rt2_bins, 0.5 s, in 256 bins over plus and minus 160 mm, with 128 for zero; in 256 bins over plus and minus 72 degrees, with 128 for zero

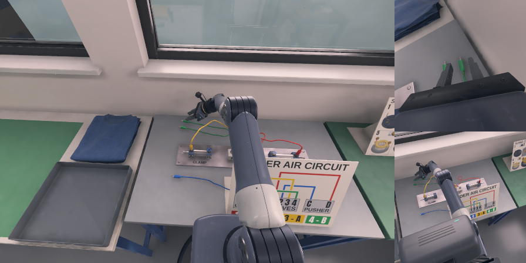R 718 250 55, 15 74 -66, 98 -20 -1, 40. Base. Camera 18 159 781, 63 4 -78, 6 -100 0

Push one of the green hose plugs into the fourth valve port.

0 128 136 110 128 128 129 200 128 128 128
